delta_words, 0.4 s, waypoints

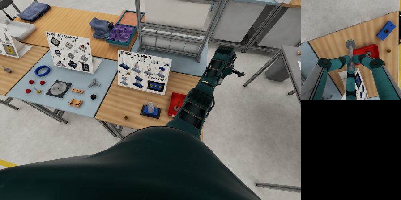R 384 614 477, 0 100 0, -89 0 -46, 5, tips 0 -10 152, 10 6 152, -10 6 152. Base. Camera 1719, 0 87 49, 100 0 0

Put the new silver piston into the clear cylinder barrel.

R left 1 up 2 near 3 tipaway 0 open 20t500524484i469484475m532482472 B454500500
